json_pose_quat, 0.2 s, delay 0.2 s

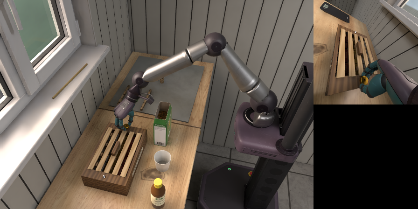R 657 204 103, -1 0 -100, 55 83 -1, 20, tips 15 28 124, 24 63 125, 6 63 125, -10 43 56, -22 42 51. Base. Camera 284 983 1052, 20 -70 -69, -96 -27 -1
{"arm": {"position": [0.657, 0.204, 0.103], "rotation": [0.003, -0.289, -0.957, 0.002], "gripper": 0.020, "thumb": [0.015, 0.028, 0.124], "index": [0.024, 0.063, 0.125], "middle": [0.006, 0.063, 0.125], "ring": [-0.010, 0.043, 0.056], "little": [-0.022, 0.042, 0.051]}, "base": [0.000, 0.000, 0.000]}

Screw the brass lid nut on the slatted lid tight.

{"arm": {"position": [0.658, 0.205, 0.104], "rotation": [0.000, -0.532, -0.847, 0.004], "gripper": 0.005, "thumb": [0.015, 0.036, 0.122], "index": [0.023, 0.057, 0.123], "middle": [0.006, 0.058, 0.124]}}
